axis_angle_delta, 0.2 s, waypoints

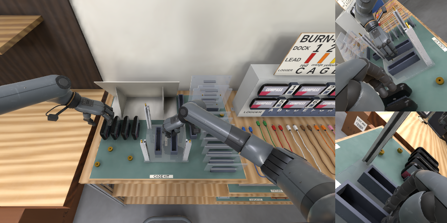R 526 -23 75, 3 -1 -100, -6 100 -1, 0, tips 17 37 123, 24 55 125, 6 54 124, -13 52 121. L 516 287 210, 0 0 -100, -16 99 0, 51, tips 17 -13 124, 27 -80 125, 6 -80 125, -16 -80 121. Base. Head -1 52. Camera 126 -1 775, 62 -1 -78, -1 -100 0

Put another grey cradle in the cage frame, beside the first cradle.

right position: -0.2 0.0 -0.4; rotation: 0.00 0.71 0.70 0.7; gripper: 0.0; thumb: 0.3 2.0 -0.8; index: -0.1 -1.2 -0.5; middle: 0.0 -0.3 -0.2; ring: 0.0 -0.2 -0.1
left position: 0.0 0.0 0.0; gripper: 5.1; thumb: 0.0 0.0 0.0; index: 0.0 0.0 0.0; middle: 0.0 0.0 0.0; ring: 0.0 0.0 0.0
base: 0.0 0.0 0.0
